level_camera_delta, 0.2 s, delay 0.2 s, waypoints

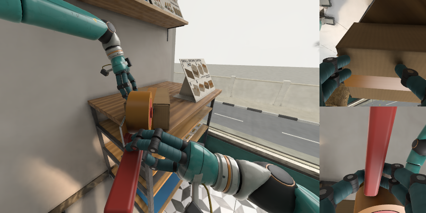R -47 164 168, -96 -14 23, 7 -96 -27, 16, tips 0 -18 145, 12 16 146, -12 13 146. L -110 137 441, 34 94 -7, 7 5 100, 68, tips 0 43 146, 12 -42 147, -12 -41 147. Base. Head 8 24. Camera 271, 0 40 91, 100 0 0

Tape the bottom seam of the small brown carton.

R500515505502500500485t500525489i500479491m500480491 L499509500500500501504t500502500i500493501m500501500 B500500500 E496498
